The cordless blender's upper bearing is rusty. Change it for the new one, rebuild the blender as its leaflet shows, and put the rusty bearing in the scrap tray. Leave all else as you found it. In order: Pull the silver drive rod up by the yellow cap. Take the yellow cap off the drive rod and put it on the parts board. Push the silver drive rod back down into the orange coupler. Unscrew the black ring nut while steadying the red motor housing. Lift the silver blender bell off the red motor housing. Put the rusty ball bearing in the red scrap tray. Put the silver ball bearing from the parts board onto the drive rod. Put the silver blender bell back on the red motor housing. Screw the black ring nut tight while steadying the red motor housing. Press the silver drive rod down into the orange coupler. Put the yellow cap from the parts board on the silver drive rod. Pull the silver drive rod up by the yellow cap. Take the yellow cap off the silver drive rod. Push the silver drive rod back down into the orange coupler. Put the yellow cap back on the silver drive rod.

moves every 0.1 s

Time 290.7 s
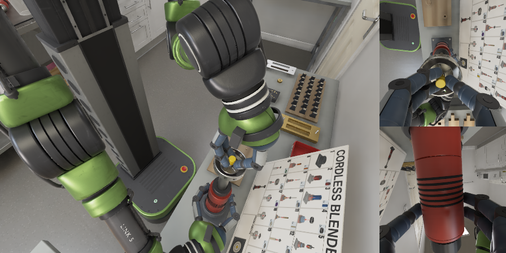C552 R520635292534513593406500535053t500464645i512535647m488535646e447564293 L520584293500600500578499438003t500511647i512491647m488491648e495568380

L500498501
hold
hold
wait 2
L500498502
L500496502
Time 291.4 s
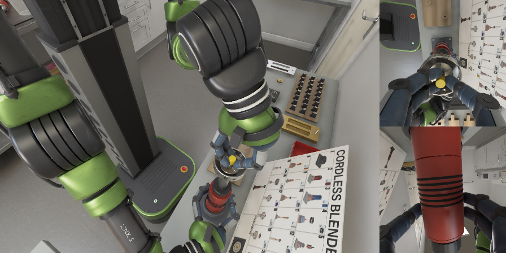C552 R520635292534513593406500535053t500464645i512535647m488535646e447564293 L520584293501600500578499438003t500511647i512491647m488491648e495568379

L500494502
L500493501
L500492501
L500492501
L500493502
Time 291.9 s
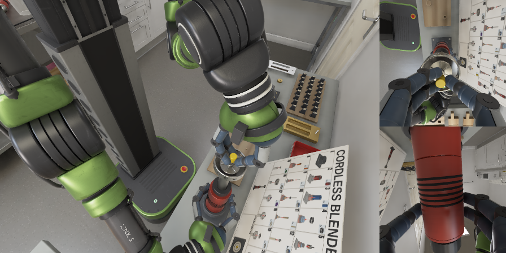C552 R520635292534513593406500535053t500464645i512535647m488535646e447564293 L520581293501600500578499438003t500511647i512491647m488491648e495568378

L500494502
hold
hold
hold
hold
Lt500496497i500503499m500502498
